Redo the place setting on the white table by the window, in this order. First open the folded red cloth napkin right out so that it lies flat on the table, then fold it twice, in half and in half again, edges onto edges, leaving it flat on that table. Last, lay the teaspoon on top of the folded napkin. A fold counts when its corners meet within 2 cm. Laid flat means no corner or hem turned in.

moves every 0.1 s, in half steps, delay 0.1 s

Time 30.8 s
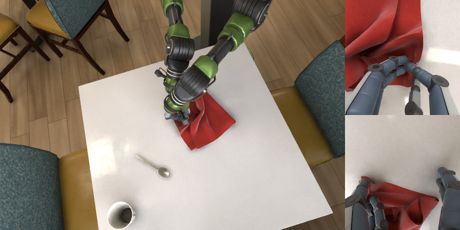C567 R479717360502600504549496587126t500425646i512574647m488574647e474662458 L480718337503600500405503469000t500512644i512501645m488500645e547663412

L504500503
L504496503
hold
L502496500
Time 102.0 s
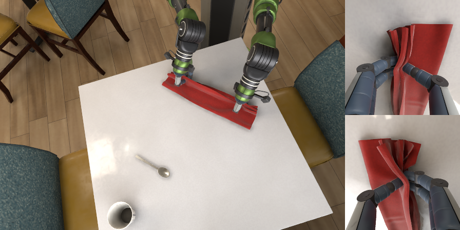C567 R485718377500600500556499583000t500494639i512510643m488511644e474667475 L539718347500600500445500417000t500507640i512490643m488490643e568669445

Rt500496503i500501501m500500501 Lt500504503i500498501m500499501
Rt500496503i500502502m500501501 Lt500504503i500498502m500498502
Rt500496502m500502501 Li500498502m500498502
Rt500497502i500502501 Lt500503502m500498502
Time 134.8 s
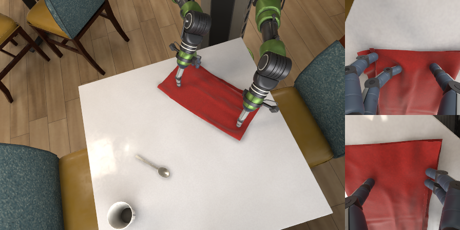C567 R490718386501600501561499579098t500436646i512551646m488550646e473668481 L545718338501600501437502422077t500562645i512443647m488492646e566669437

Li500491499
hold
hold
hold
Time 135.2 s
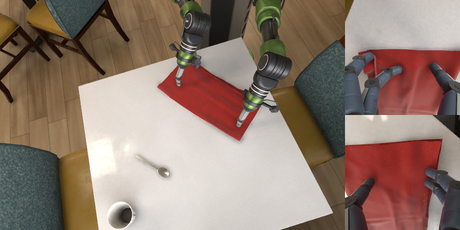C567 R490718386501600501561499579098t500436646i512551646m488550646e473668481 L546718339501600501437501422081t500562645i512436647m488493646e566669437

hold
hold
hold
hold
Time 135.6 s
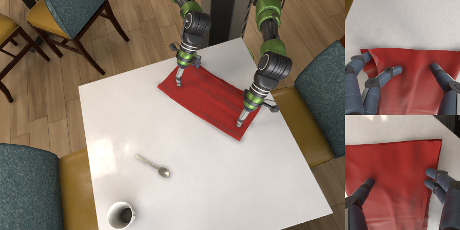C567 R490718386501600501561499579098t500436646i512551646m488550646e473668481 L546718339501600500437501422081t500562645i512435646m488493646e566669437

hold
R499500504 L500500502
R501492504 L501492504
R503484506 L503482506
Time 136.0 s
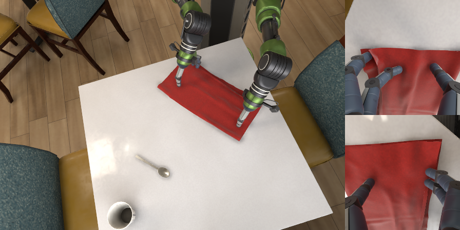C567 R490718386501600501562499579098t500436646i512551646m488550646e473668481 L546718339501600501437501422081t500562645i512435646m488493646e566669437

R507476511 L507474511
R510470517 L510468515
R514466518 L513466520
R512464516 L512464518
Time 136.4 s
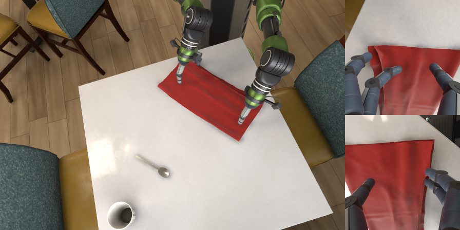C567 R491713388500600501562499579098t500436646i512551646m488551646e473668482 L547713341501600501437501422081t500562645i512435646m488492647e566669439

R511466512 L508466513
R505478509 L505476507
hold
hold
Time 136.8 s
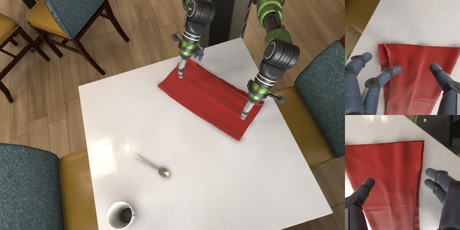C567 R492709389500600501561499579098t500436646i512551646m488551646e473668482 L548709342501600501437501422081t500562645i512435646m488492647e566669440

R500498502
hold
hold
hold
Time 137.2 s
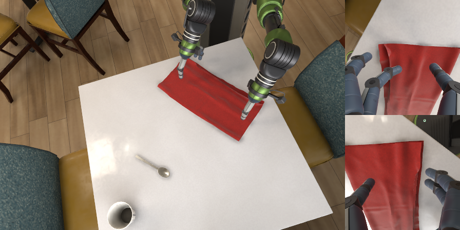C567 R492708389500600501561499579098t500436646i512551646m488551646e473668482 L548708342501600501437501422081t500562645i512435646m488492647e566669440

Rt500491500i500490500
Rt500490499
Rt500489498
Rt500488496
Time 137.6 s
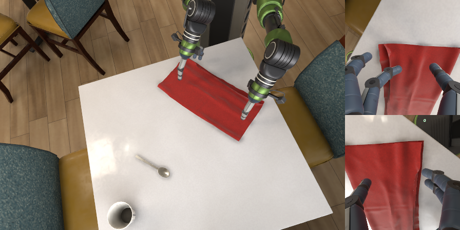C567 R492708389500600501561499579102t500428645i512543646m488551646e473668482 L548709342501600501437501422081t500562645i512435646m488492647e566669440

hold
hold
Rt500497499
hold
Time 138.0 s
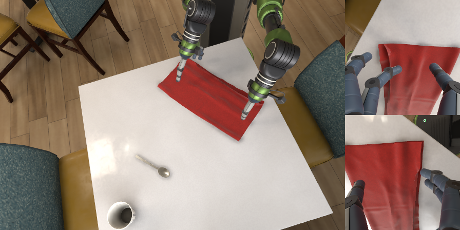C567 R492708389500600501561499579112t500417642i512542646m488551646e473668482 L548709342501600501437501422081t500562645i512435646m488492647e566669440

hold
R522500475498502500500 L513500508500516498500t500496500i500508500m500457501
R545500448 L529500512501532496500t500504500i500500501m500450502
R564500426498504502500 L538500515501542494500t500514500i500490500m500443498
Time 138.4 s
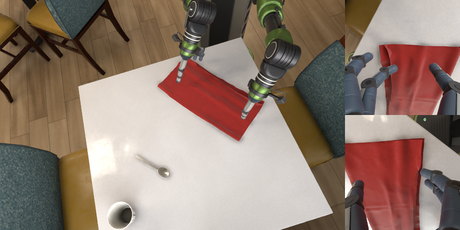C567 R496709386500600500562500578113t500416641i512542646m488551646e475668478 L550709343502600501431502428094t500561645i512439647m488462650e566669440

R569500422 L543500514503546494500t500513500
R567500422498504502500 L543500514503546494500t500508500i500492500m500481497
R567502424 L542500516503546494500
R567502424496504499500 L540500517503546494500
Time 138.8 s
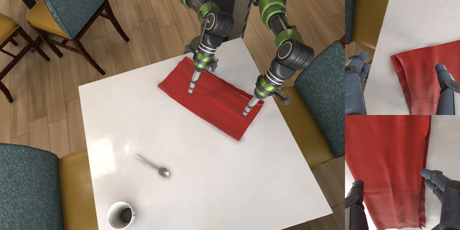C567 R508709372499600500564501577113t500416641i512542646m488551646e483663463 L558709345506600501414506450126t500575646i512425647m488426647e566669438

R567504424 L540502517505546493500i500501500
R562504426498504502500 L538504515505544495500
R558506431 L536504515505540495500
R550506442498502502500 L531504512505534495500
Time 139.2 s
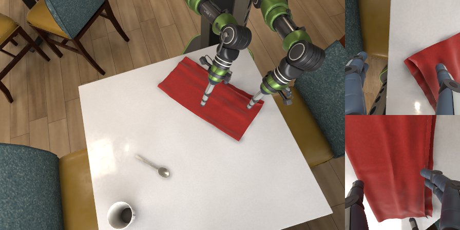C567 R519710358498600499565502576113t500416641i512542646m488551646e492655449 L565710348510600501404510475126t500575646i512426647m488426647e566669436

R540506455496502499500 L525504509503528494500
R526508471 L515506508503520496500
R516508484 L507506507
R509510493 L503510504
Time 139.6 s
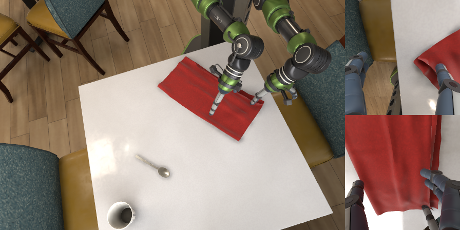C567 R525712352498600498566503575113t500416641i512542646m488551646e496650443 L568711349512599501401512488126t500575646i512426647m488426647e567669435

R504512499 L502512502
R502514500 L500518502
R500518502 L500520502
R500518502 L499524504
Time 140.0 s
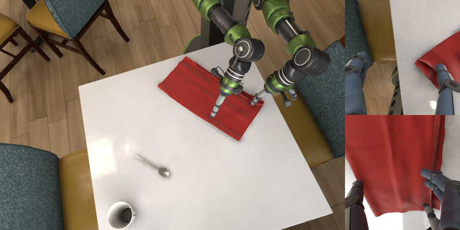C567 R526715351498600498566503575113t500416641i512542646m488551646e497649441 L569714349512599502401512489126t500575646i512426647m488426647e567669435

R500518502 L499524504
R500512502 L500518502
hold
hold
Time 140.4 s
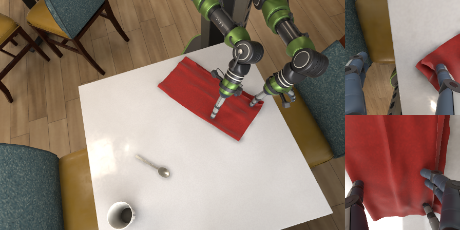C567 R526717351498600498566503575113t500416641i512542646m488551646e498648441 L569716349510599501401511489126t500576645i512426647m488426647e567669435

hold
hold
hold
Lt500498501
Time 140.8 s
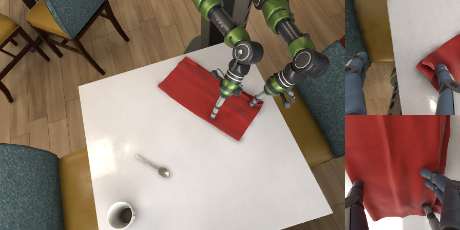C567 R526717351499600498566503575113t500416641i512542646m488551646e498648440 L569716349510600501401510489126t500576645i512426647m488426647e567669435

R499500506 L499506504501500494500
R500500514
R499500520 Lt500497501
R497500526
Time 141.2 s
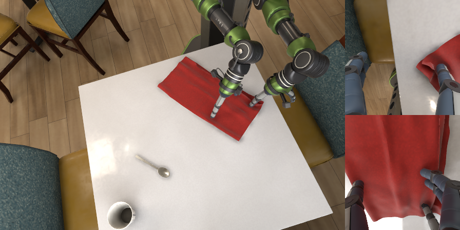C567 R526717352499600497566503575113t500416641i512541646m488551646e497649441 L569716349510600501401510489126t500576645i512426647m488426647e567669435

R495500526
R490500527
R488500527
R484500526 Lt500496502
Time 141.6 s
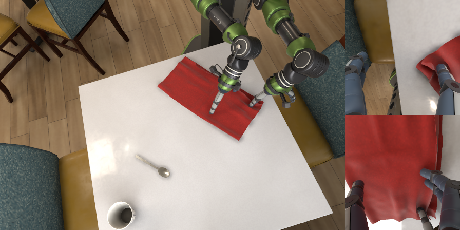C567 R525717356499600497566503575113t500416641i512541646m488551646e496652445 L569717349510600501401510489126t500576645i512426647m488426647e567669435

R483500524
R476500525
R472500527
R470500528
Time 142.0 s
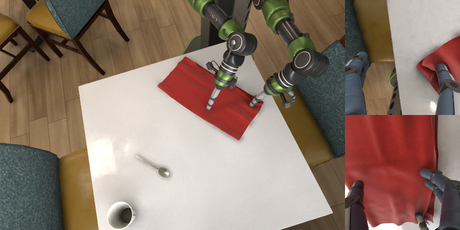C567 R521717361499600497566503575113t500416641i512541646m488551646e492657451 L569716349510600501401510489126t500576645i512426647m488426647e567669435

R468500530 Lt500495502
R468500530
R465500532
R465500532
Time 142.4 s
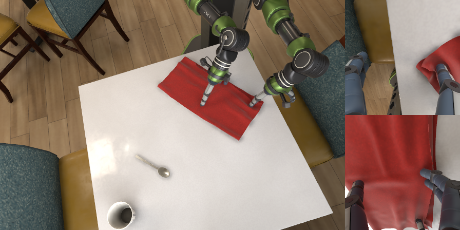C567 R516717365499600497566503575113t500416641i512541646m488551646e489659456 L569716349510600501401510489126t500576645i512426647m488426647e567669435

R465500534
R465500534 Lt500495502
R463500533
R463500531
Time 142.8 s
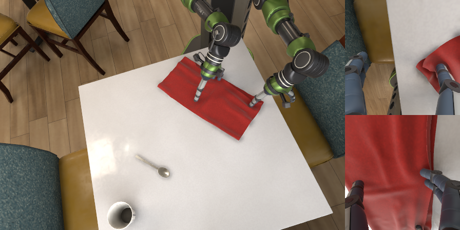C567 R510717371499600497566503575113t500416641i512541646m488551646e485663462 L569716349510600501401510489126t500576645i512426647m488426647e567669435

R465500532
R465500532
R465500534
R465500534
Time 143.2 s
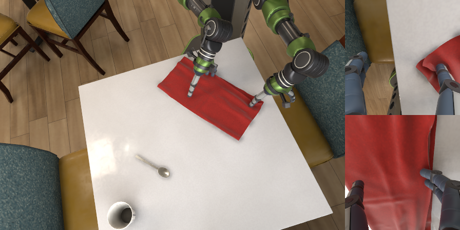C567 R503717377499600497566503575113t500416641i512541646m488551646e480666470 L569716349510600501401510489126t500576645i512426647m488426647e567669435

R465500534
R465500534 Lt500494502
R465500534
R465500532
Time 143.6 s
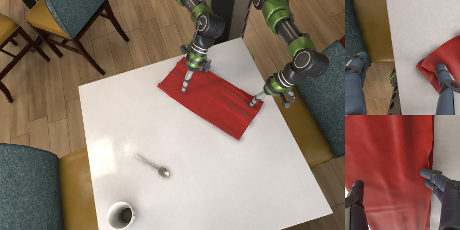C567 R497717382499600497566503575113t500416641i512541646m488551646e476667476 L568716349510600501401510489126t500575645i512426647m488426647e567669435

R465500532
R467500532
R469500532
R472500531 Lt500495503
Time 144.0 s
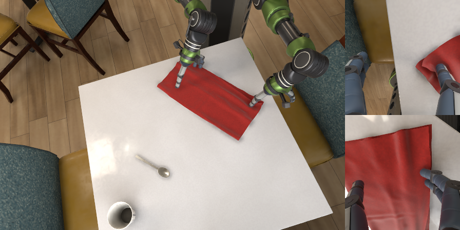C567 R491717387499600497566503575113t500416641i512541646m488551646e473668483 L568716349510600501401510489126t500575645i512426647m488426647e567669435

R470500528
R470500528 Lt500494503
R470496526
R470490526
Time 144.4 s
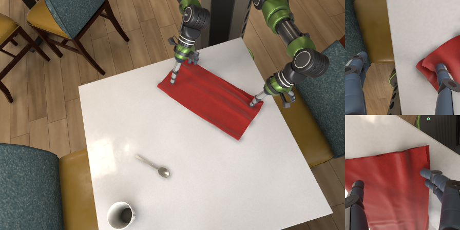C567 R486717392499600498566503575113t500416641i512541646m488551646e471669488 L569716349510600501401510489126t500575646i512426647m488426647e567669435

R472478525
R476462525
R483458518
R490472513
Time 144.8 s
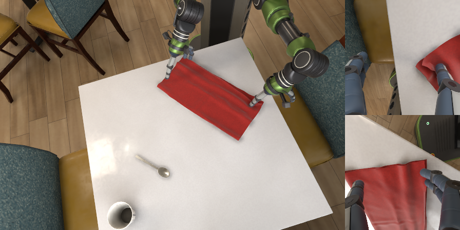C567 R482713396499600497566503575113t500416641i512541646m488551646e469669492 L568716349510600501401510489126t500575646i512426647m488426647e567669435

R495488505 Lt500494502
hold
hold
Lt500495502
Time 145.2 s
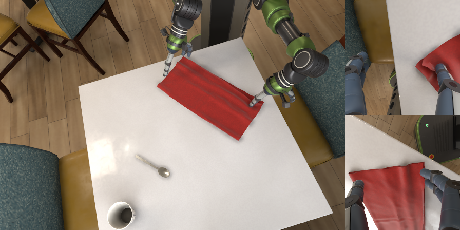C567 R480711397499600497566503575113t500416641i512541646m488551646e469669493 L568716349510600501401510489126t500575646i512426647m488426647e567669435

hold
hold
R502500498
hold
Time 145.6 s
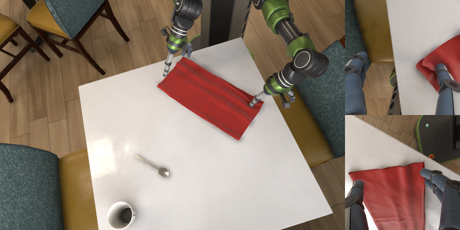C567 R481711397498600497566503575113t500416641i512541646m488551646e469669493 L568716349510600501401510489126t500575646i512426647m488426647e567669435

hold
hold
hold
R500494500500506500500t500514504i500526500m500517500 L501490504
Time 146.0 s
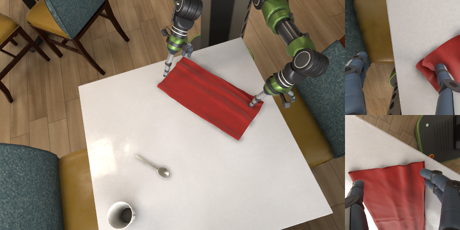C567 R481711396498600497566503575113t500416641i512541646m488551646e469669493 L568716349510600501401510489126t500575646i512426647m488426647e567669435

R500490500500512500500t500509504i500531501m500522501 L501476504
R502490500500518500500 L500468502t500496501
R502492502500522500500i500512499m500508500 L498468502t500502499
R502496500500524500500m500502499 L492478501500504498500t500504498
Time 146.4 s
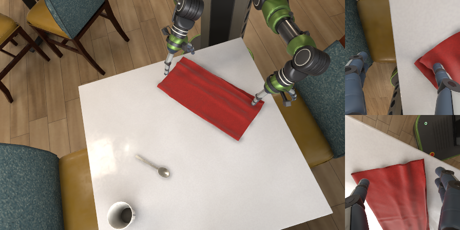C567 R481709396498600498571503570126t500425645i512571647m488573647e470669491 L569713349512599501401512489126t500570647i512426647m488426647e567669435

R501498496500528498500 L484488500502508500500
R504500486500530498500 L470496498502516502500t500503499
R507502479500534498500m500501500 L454500498501522504500
R512504469502536500500 L436502495501530506500
